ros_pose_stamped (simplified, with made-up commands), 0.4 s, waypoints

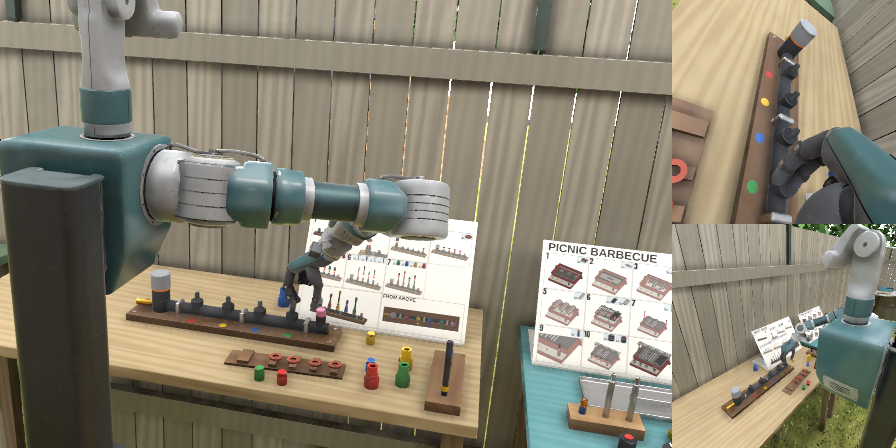R 475 -216 119, 3 -3 -100, 32 95 -2, 34, tips 15 22 125, 24 71 126, 6 71 126, -10 40 66, -21 39 60. Base. Camera -869 -568 745, 93 20 -30, 22 -97 5
pose: {position: {x: 0.4749, y: -0.2164, z: 0.1191}, orientation: {x: 0.160, y: 0.987, z: -0.014, w: 0.018}}
gripper: {position: 0.0341}
thumb: {thumb_x: 0.0148, thumb_y: 0.0223, thumb_z: 0.1246}
index: {index_x: 0.0237, index_y: 0.0714, index_z: 0.1258}
middle: {middle_x: 0.0058, middle_y: 0.0714, middle_z: 0.1257}
ring: {ring_x: -0.0095, ring_y: 0.0405, ring_z: 0.0659}
little: {little_x: -0.0211, little_y: 0.0386, little_z: 0.0596}
base: {forward: 0.0000, left: 0.0000, turn_left: 0.000}

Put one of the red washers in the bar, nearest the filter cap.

pose: {position: {x: 0.4199, y: -0.1902, z: 0.1049}, orientation: {x: -0.087, y: 0.996, z: -0.001, w: 0.000}}
gripper: {position: 0.0349}
thumb: {thumb_x: 0.0155, thumb_y: 0.0216, thumb_z: 0.1245}
ring: {ring_x: -0.0095, ring_y: 0.0406, ring_z: 0.0659}
little: {little_x: -0.0209, little_y: 0.0387, little_z: 0.0590}
base: {forward: 0.0000, left: 0.0001, turn_left: 0.000}
